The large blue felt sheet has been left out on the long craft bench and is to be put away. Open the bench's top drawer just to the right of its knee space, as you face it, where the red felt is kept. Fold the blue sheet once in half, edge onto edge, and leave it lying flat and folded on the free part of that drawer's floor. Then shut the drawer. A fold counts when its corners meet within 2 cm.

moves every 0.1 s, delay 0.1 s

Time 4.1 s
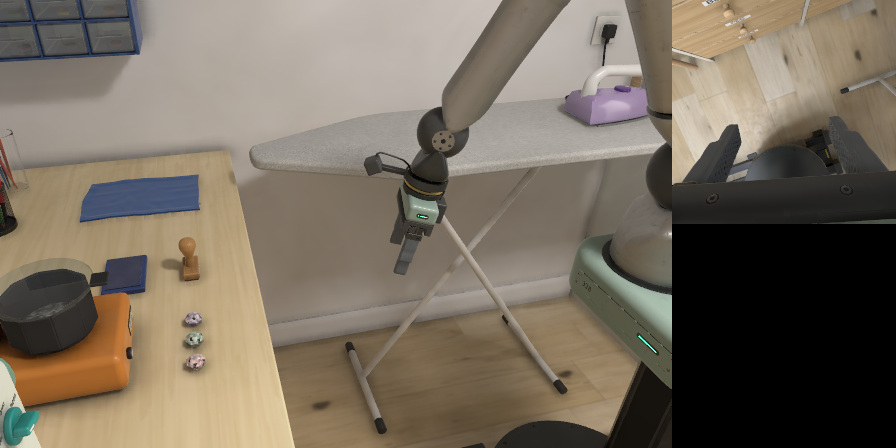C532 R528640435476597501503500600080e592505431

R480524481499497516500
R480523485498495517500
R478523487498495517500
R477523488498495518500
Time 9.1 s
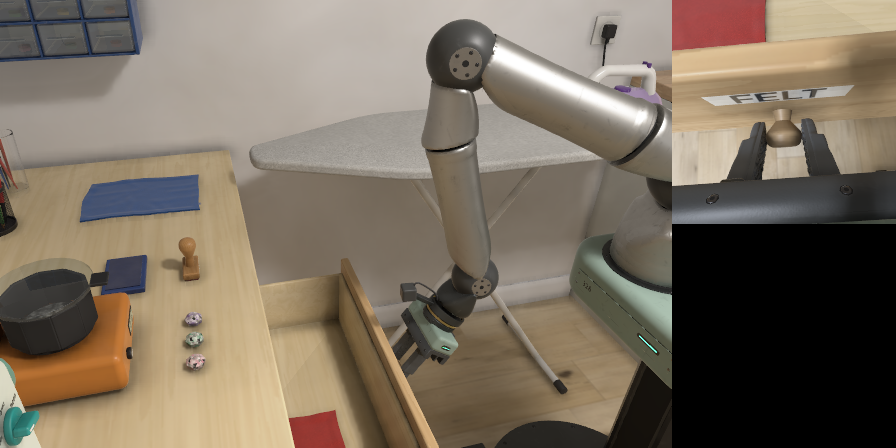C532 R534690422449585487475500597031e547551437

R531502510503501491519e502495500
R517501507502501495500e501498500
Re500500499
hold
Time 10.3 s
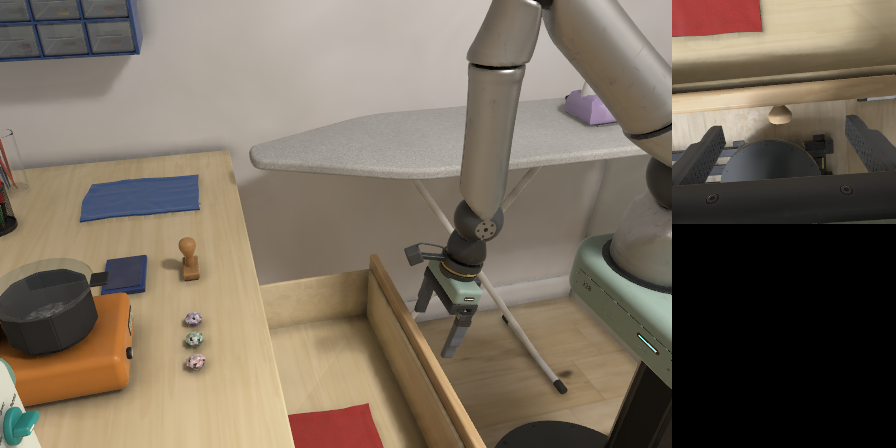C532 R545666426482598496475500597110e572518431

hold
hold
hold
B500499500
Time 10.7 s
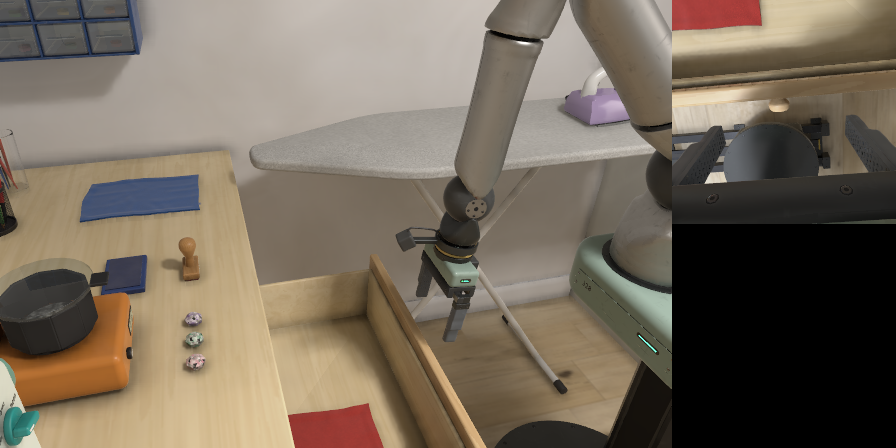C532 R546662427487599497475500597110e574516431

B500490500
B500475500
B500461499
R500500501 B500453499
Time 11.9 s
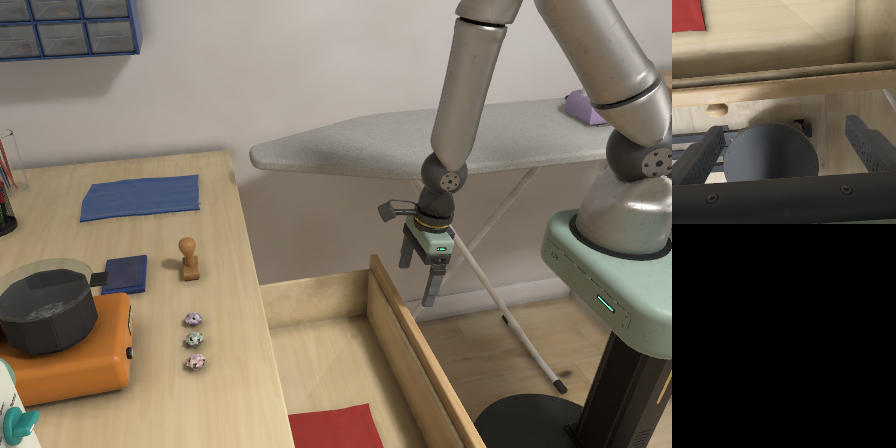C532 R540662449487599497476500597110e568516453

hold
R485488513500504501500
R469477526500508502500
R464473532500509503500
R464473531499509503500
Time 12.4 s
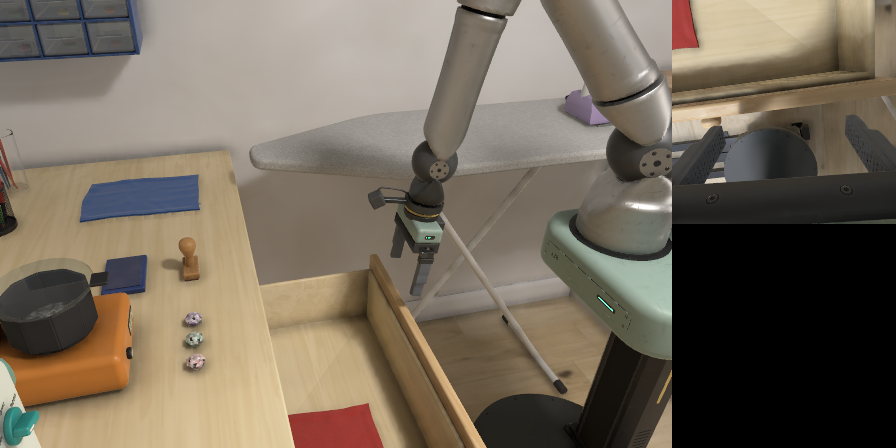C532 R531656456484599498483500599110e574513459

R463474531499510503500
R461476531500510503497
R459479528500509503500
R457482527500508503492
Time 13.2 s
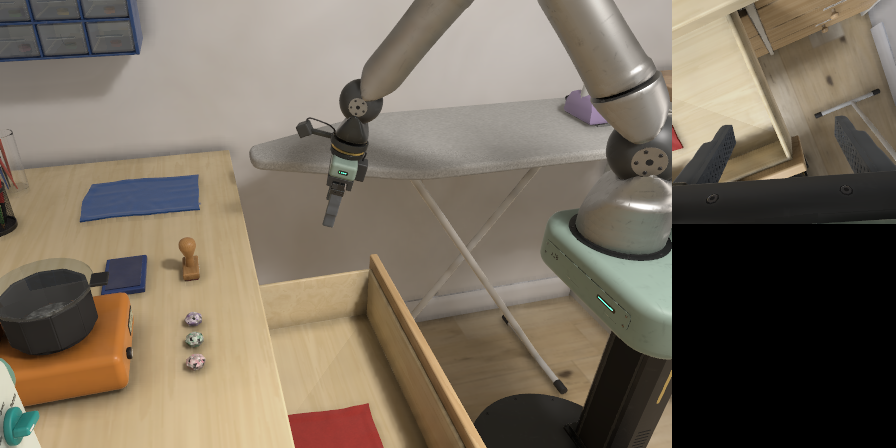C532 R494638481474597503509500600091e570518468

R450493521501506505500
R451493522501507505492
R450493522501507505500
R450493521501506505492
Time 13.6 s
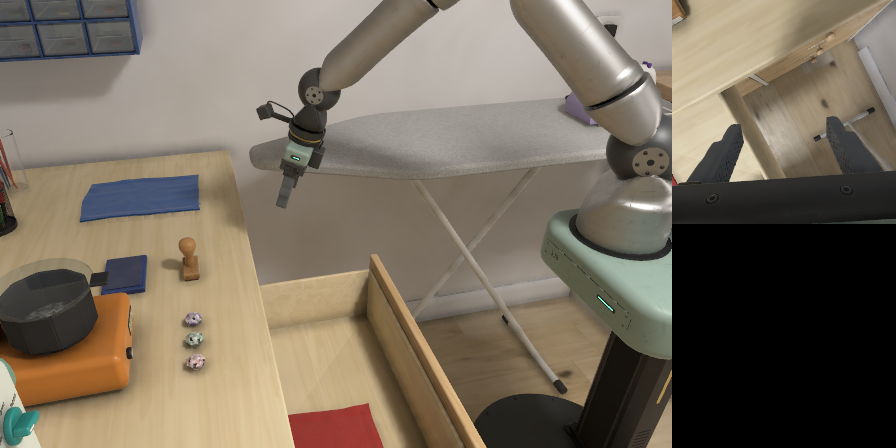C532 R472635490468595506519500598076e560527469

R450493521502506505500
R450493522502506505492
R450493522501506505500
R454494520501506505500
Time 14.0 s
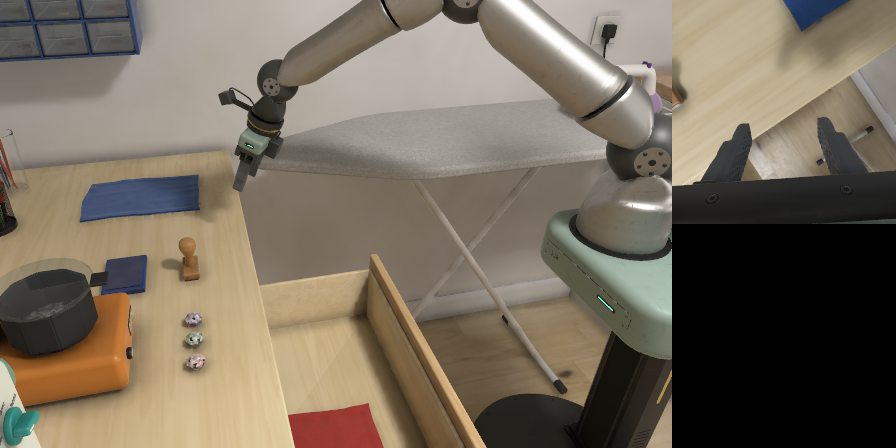C532 R449632500463592511528499596060e549542471

R472496512
R491499504
R499499501
R500500500500500501500
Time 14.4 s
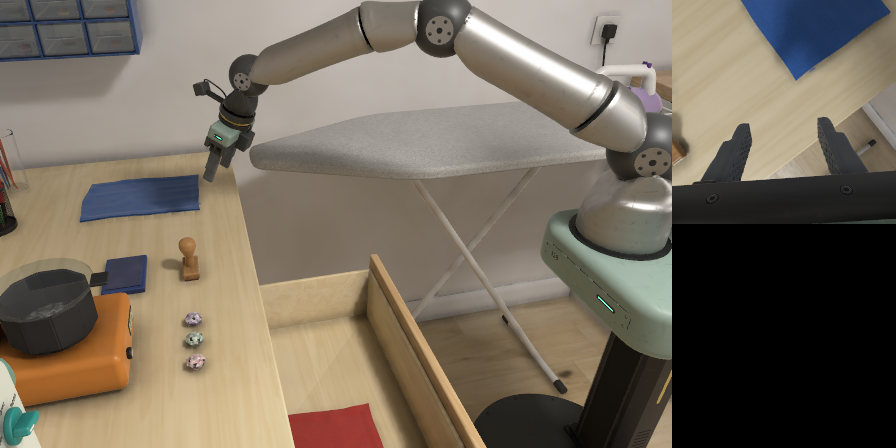C532 R440630504461591513532500595060e545549471

hold
hold
R486512509502499506489
R472524519504499511478
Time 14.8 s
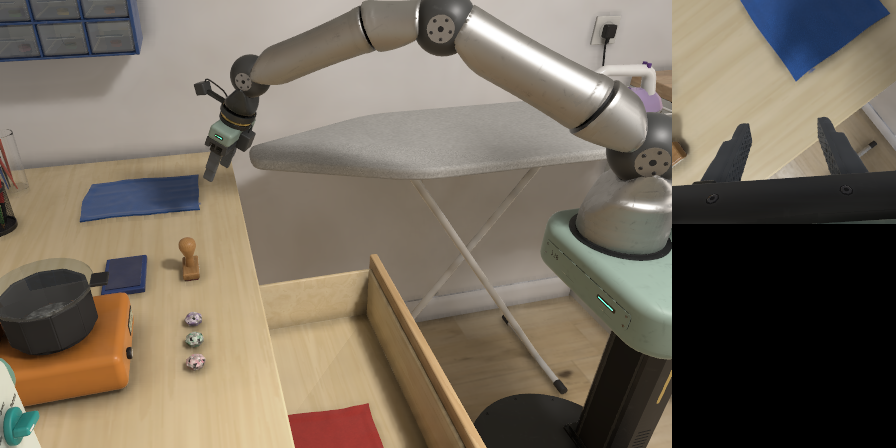C532 R439630504459590514531500595060e544551472

R468530523504498513500
R468527522504498514488
R469527522504498514500
R469528521504498513494
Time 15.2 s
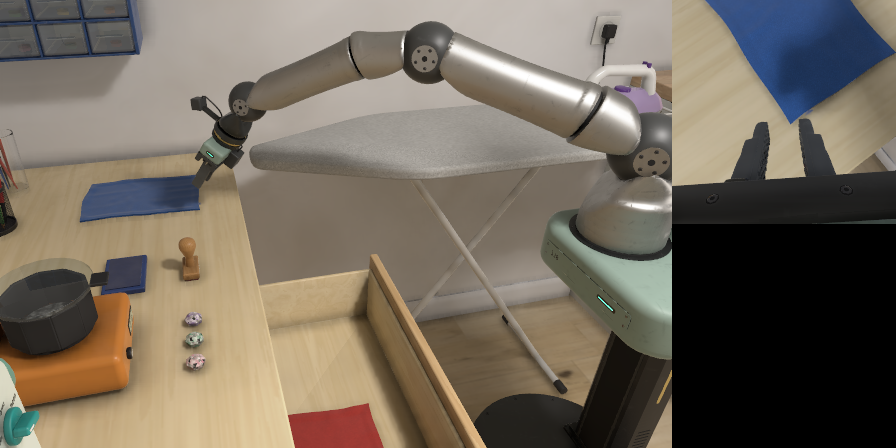C532 R425643514442580517529500596026e540569478

R475526518504499511500
R481525513503499509500
R489522507
R497519501
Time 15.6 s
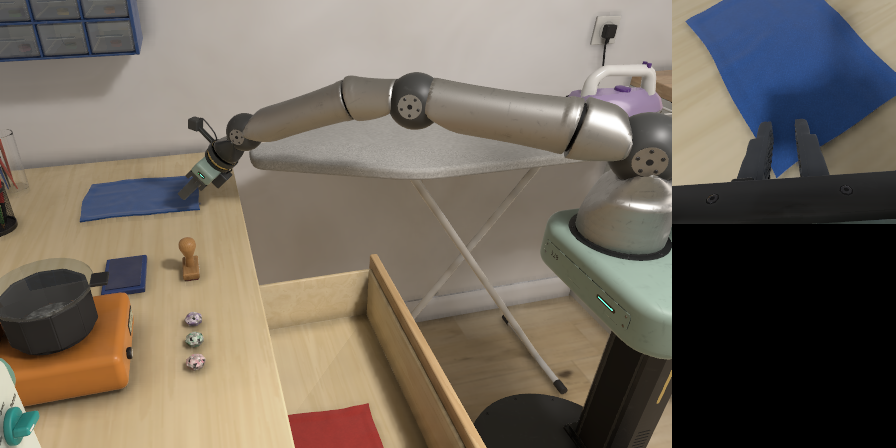C532 R415654521431570520527500596020e538590481

R506510489500504499500
R513504479499507497500
R518504474498509495500
R519504474497510494500
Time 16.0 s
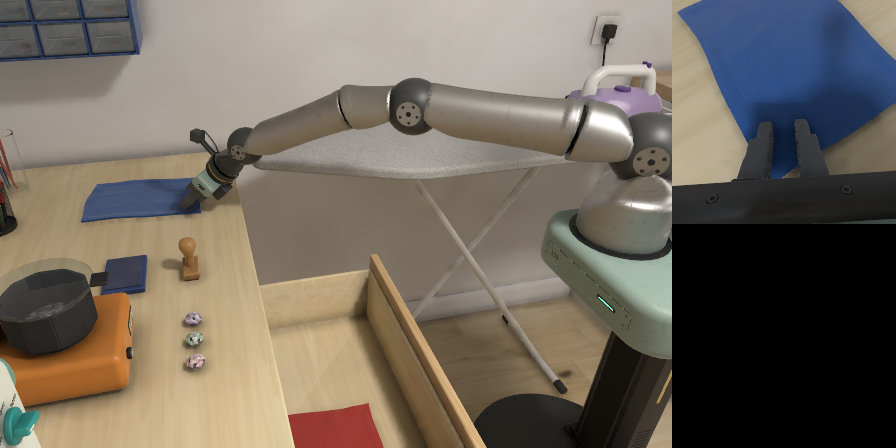C532 R417657516433570523532500595020e537583477

R519504474497510494500
R518504474498509494500
R518504474498509494500
R519504474497508494500
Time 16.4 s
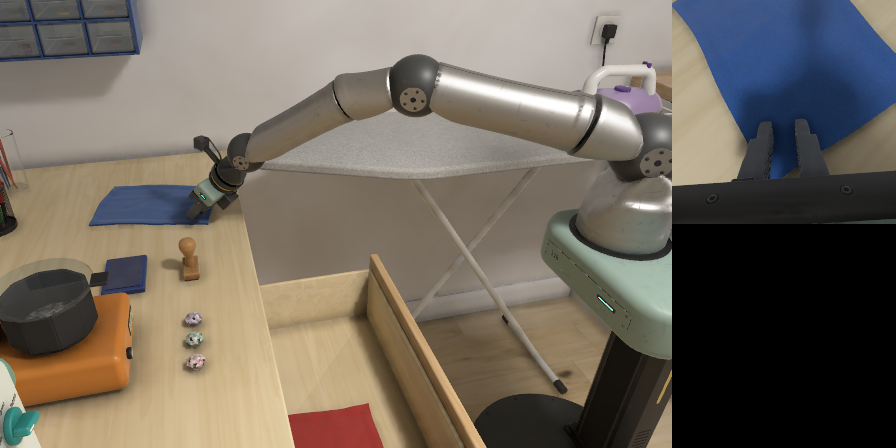C532 R425657505441576529545500589020e535571462

R519504473497507494500
R519504473497507494500
R519504472496507494500
R519504473496506494500
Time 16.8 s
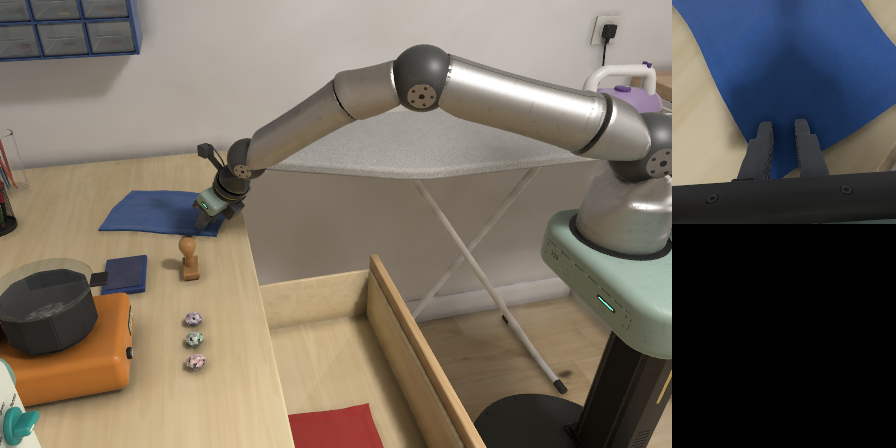C532 R434657493452581532556500583020e536563447

R518504474496506494500
R517501475496506494500
R513489485494505494500
R507475497492505495504
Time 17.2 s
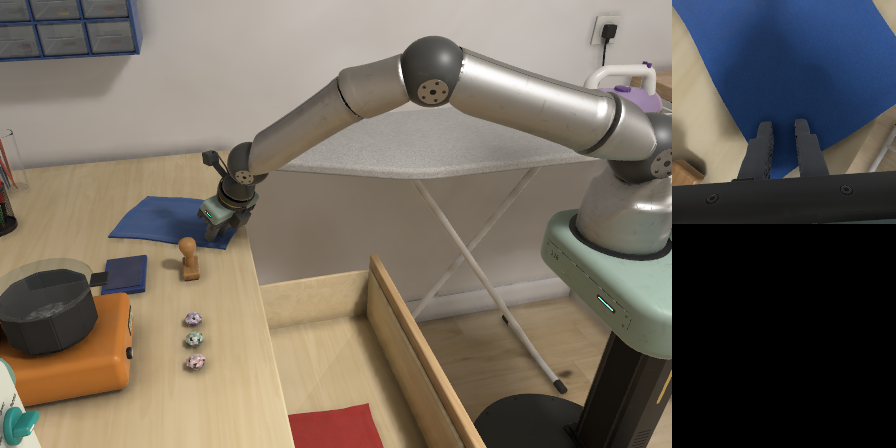C532 R441657482461587531562500578020e538557442

R504472507489507496500
R505479507487509496505
R506483508487510497500
R506483508487510497500
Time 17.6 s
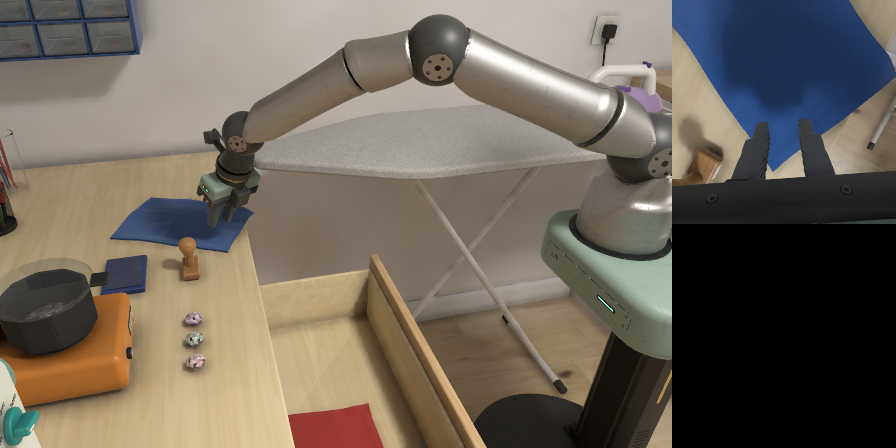C532 R443647484469593520571509569026e540552451

R505484508486510497500
R505485508487509498500
R503490505492505499500
R501497501497502499503
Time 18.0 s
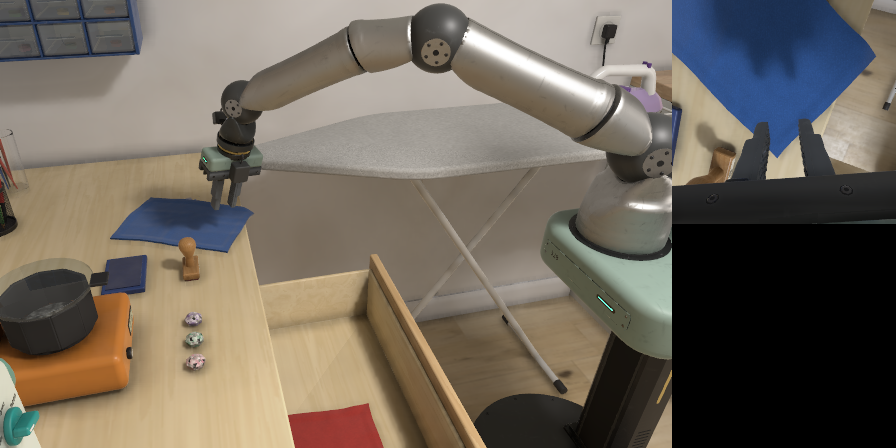C532 R446640488474596506581518556026e541551459

hold
R500500500
hold
hold
hold
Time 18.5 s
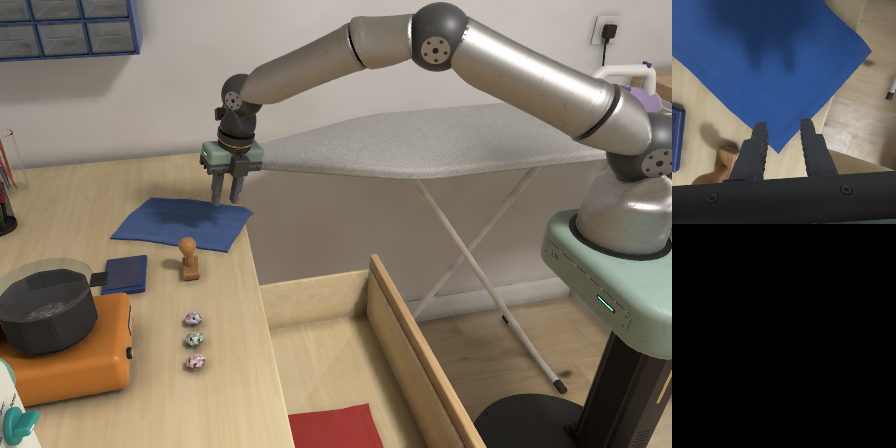C532 R446639488475597505581518555029e541551459

R501506503499507499500
R501511506497515497500
R500513506496518496500
R501512506496518496500
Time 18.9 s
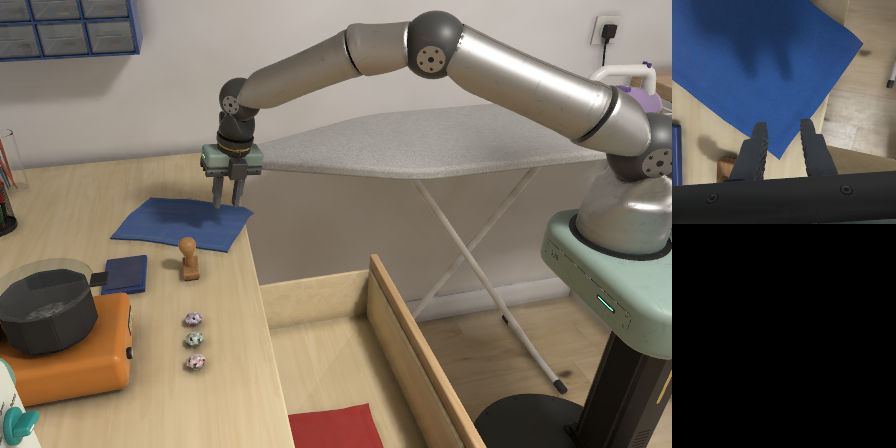C532 R446643490480598505591517539029e539556459

R501512506497518496500
R501512507497518496500
R501512506496518496500
R501512506496518496500
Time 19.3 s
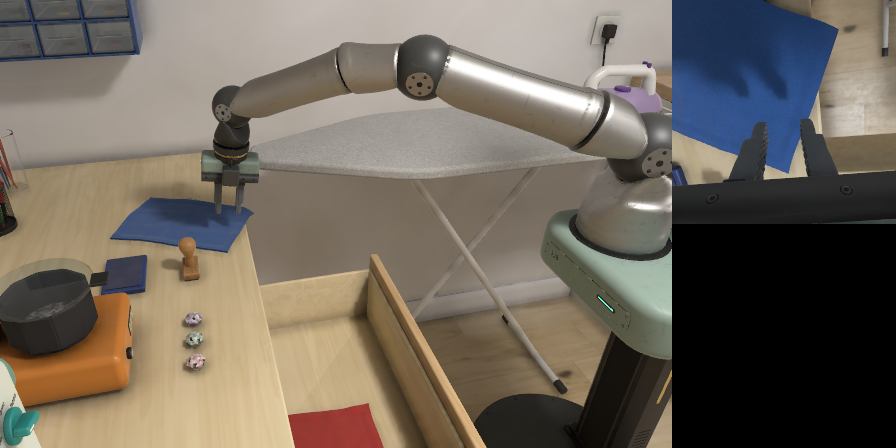C532 R446648492487599505599512512029e536566461

R501512506497518496500
R500512505497518496500
R500513504497515497500
R501514504497512498500
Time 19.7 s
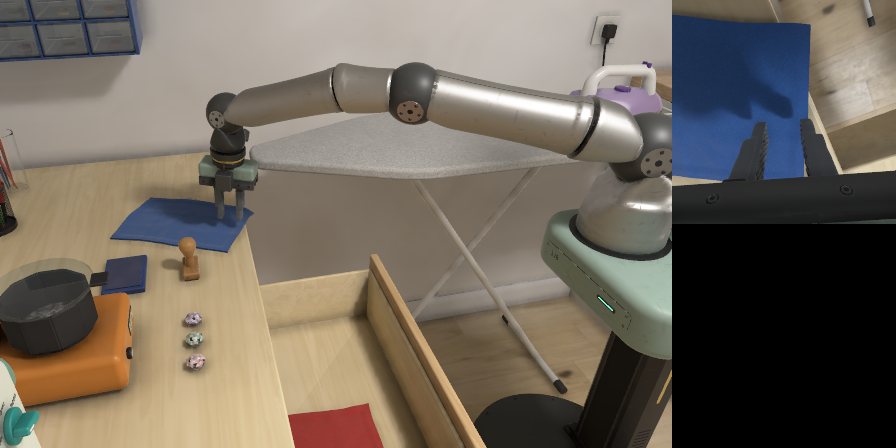C532 R447654495494600502599506485029e534578465

R501514502498507499500
R500515501
R499510500
R499503500500500500497
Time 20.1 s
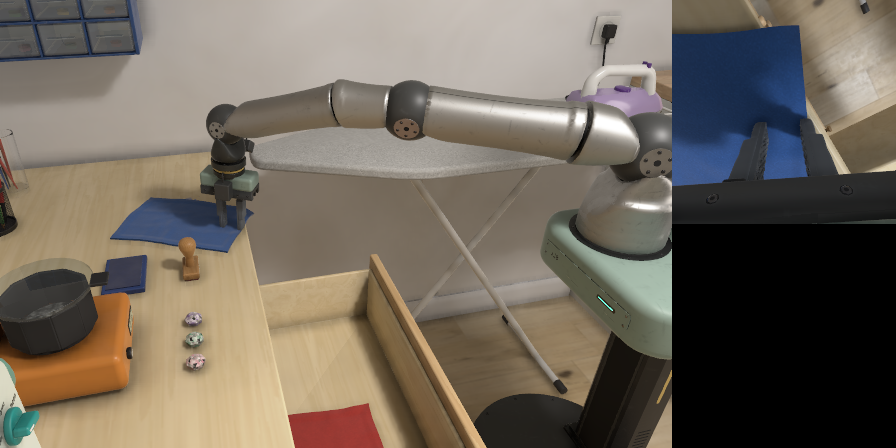C532 R447659495495600501598505479029e534583467

R500504500500500500490
hold
hold
hold
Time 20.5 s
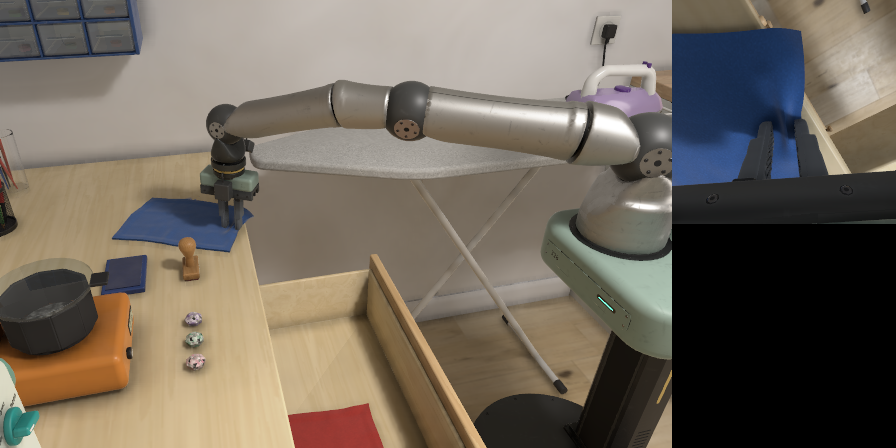C532 R447659495495600501598505479019e534583467

R500503500500500500491
hold
R500503500500500500497
hold
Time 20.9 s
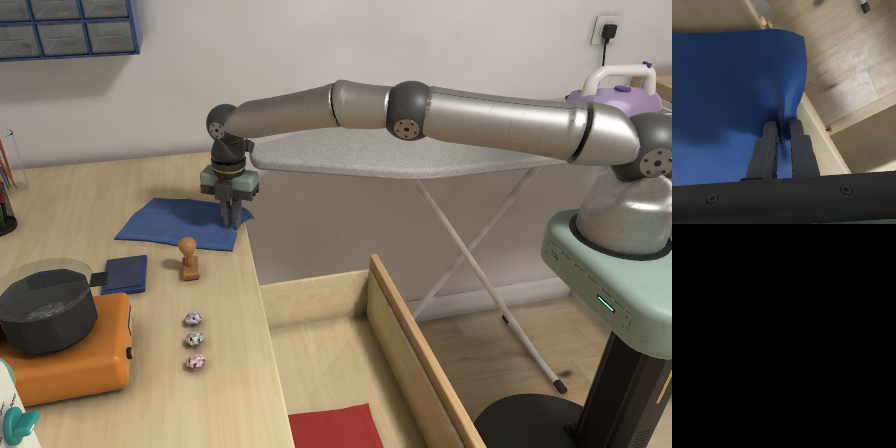C532 R447659495495600501597505478006e534583467

hold
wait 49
R502496500
R505482499
R509471498
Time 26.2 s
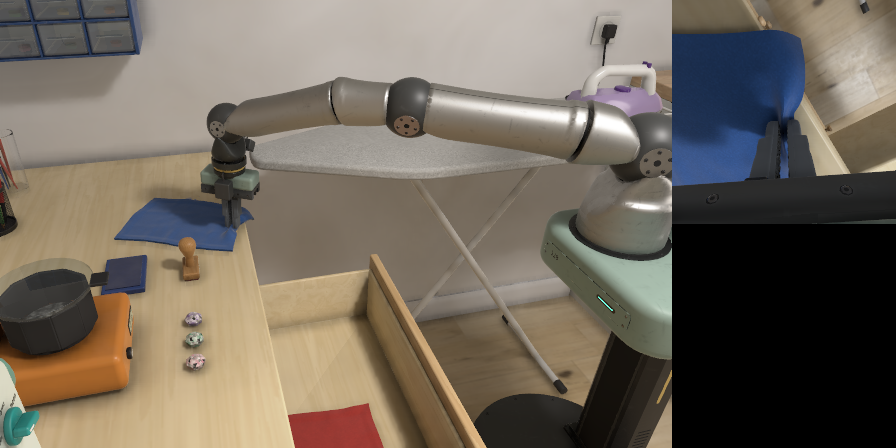C532 R448656495495600501597505478006e534578465

R514469496
R520474495
R525479495
R527482494
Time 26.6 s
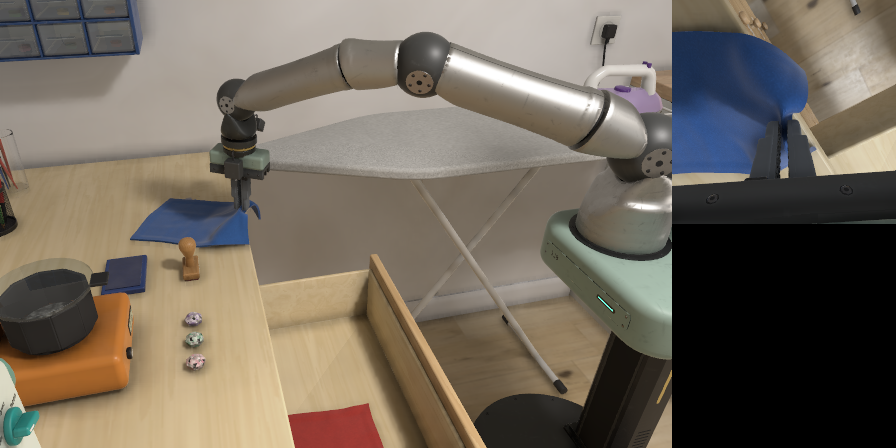C532 R456644493495600501597505478006e539557460

R528482494
R519479496500500498500
R502475500499500495500
R493480502499500495500
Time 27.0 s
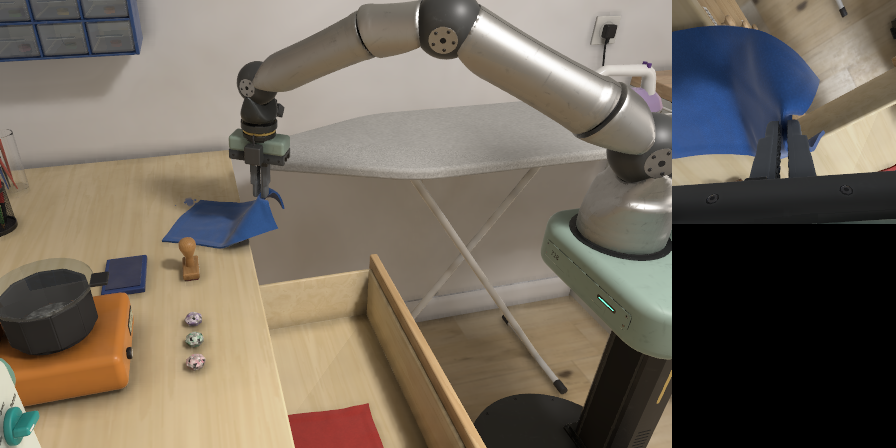C532 R464636491496600501598504478006e543546456

R496491502
hold
hold
hold
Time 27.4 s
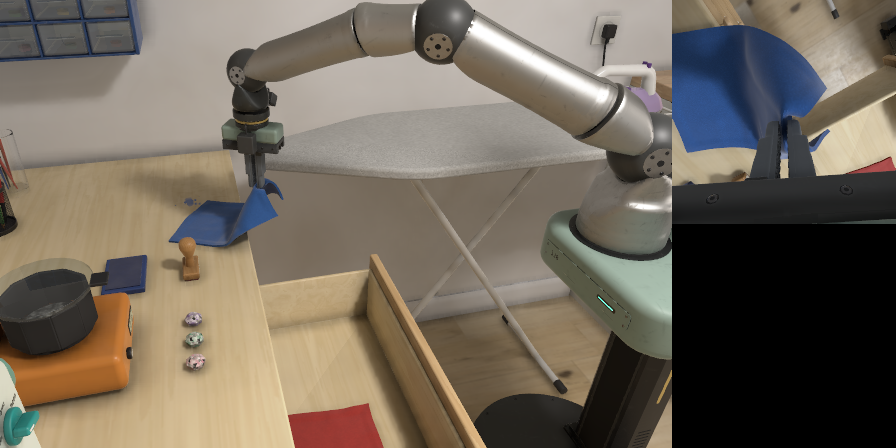C532 R462632492500600500598500478006e542548458

hold
hold
hold
hold
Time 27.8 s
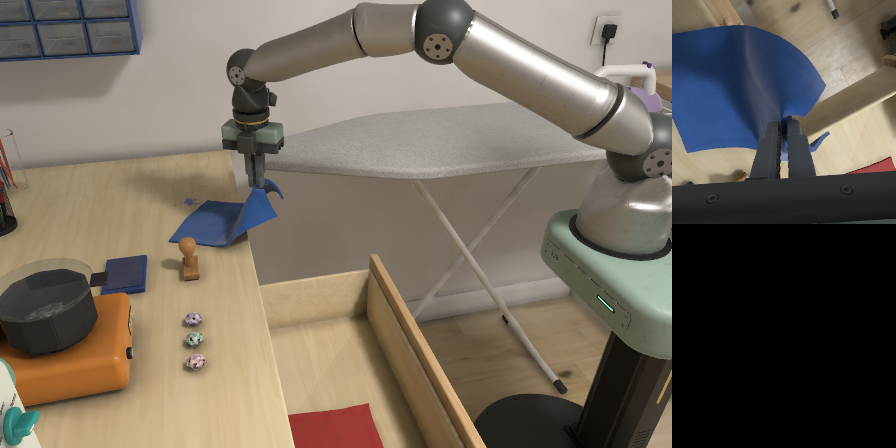C532 R462632492500600500598500478006e542548458

hold
hold
hold
hold
hold
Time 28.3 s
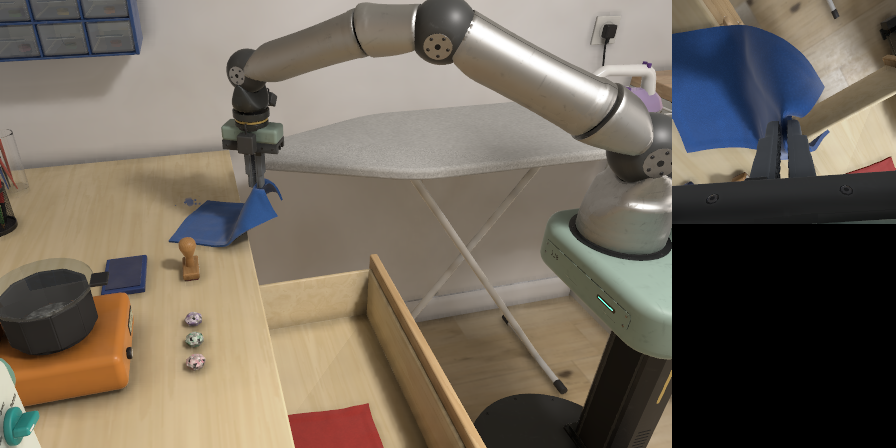C532 R462632492500600500598500478006e542548458

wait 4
R484503503501500505500
R469508507502500510500
R466514510503500511500
R469516511503501512500
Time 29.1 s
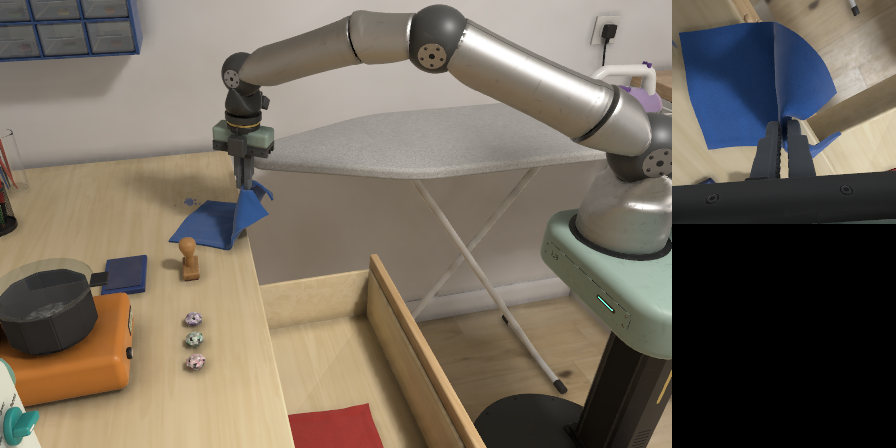C532 R452635494489599503597512479006e540554460

R472520512503501513500
R475524512503501512500
R479524509502501510500
R482523507502501509500
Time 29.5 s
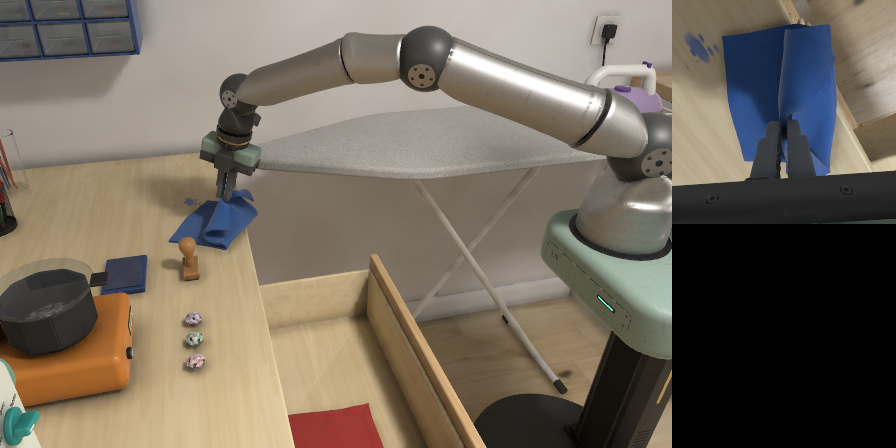C532 R441645499473596506593528478006e537562462

R485521506502501508495
R487520504502500506500
R491517502501500504500
R495514500500500502516
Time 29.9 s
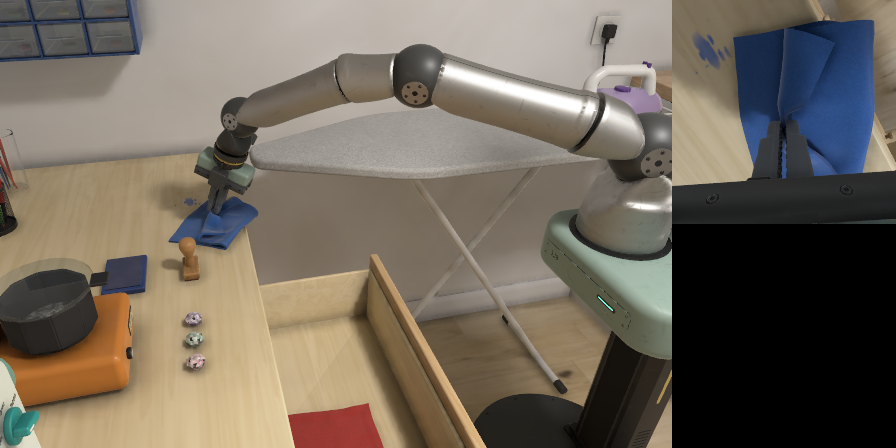C532 R436654501464593509590537478004e536569464

R498505500
R499497500
R500493500
R498493500
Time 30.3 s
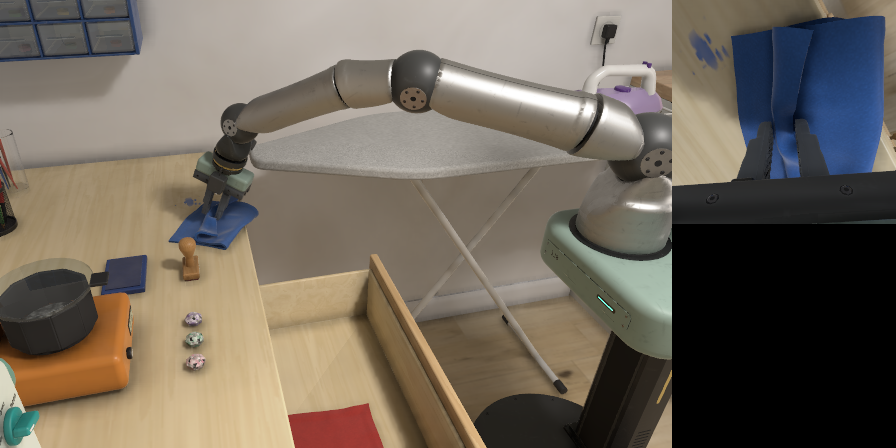C532 R435654501464593509590537478020e536569464

R492496502501500502500
R486499503501500505500
R484500504501500506500
R484499504502500506500
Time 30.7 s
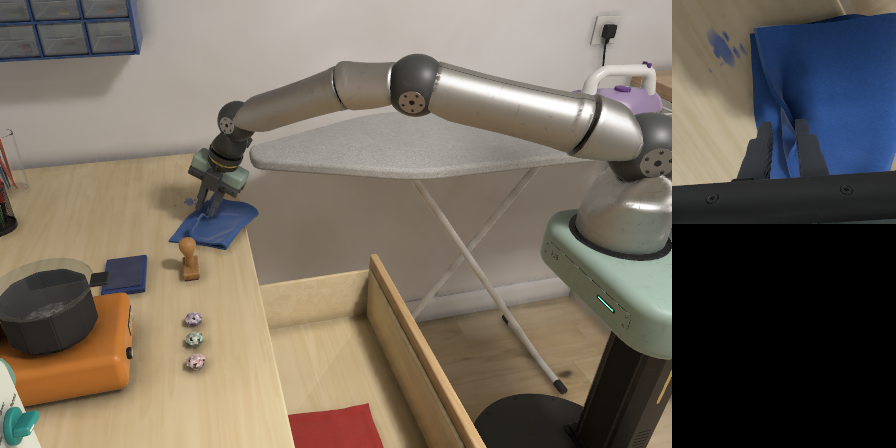C532 R430652502458590510588543478020e535573465

R484500504502500506500
R484498504502500506503
R485491503501500505500
R488482502501499504503
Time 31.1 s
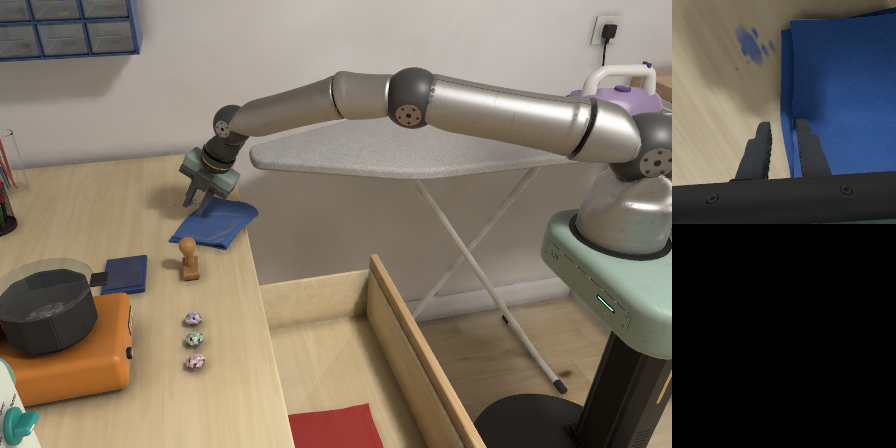C532 R423651503451586512584550479023e534578467

R496480499502495501500
R502480495504490498500
R506487493505487496500
R507493492506484495500
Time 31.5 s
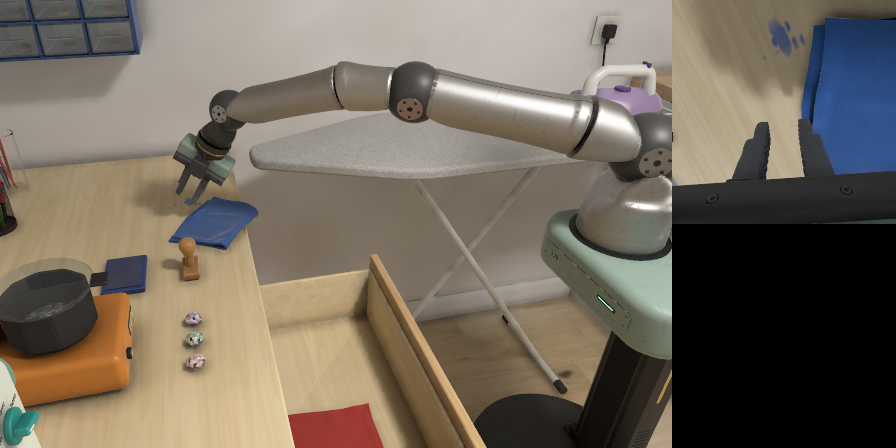C532 R423643502451587510586550493025e535573466

R507497492506483494500
R507496492506483494503
R508497492506484494500
R508497491506484495500
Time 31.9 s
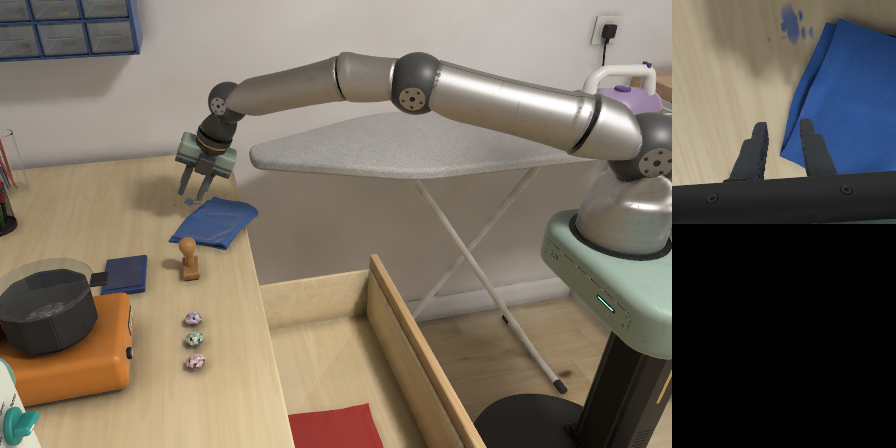C532 R426641498457590507589541521028e536570466

R507497491506483495500
R507496492506483494503
R508497492506483494500
R508497492506483494500
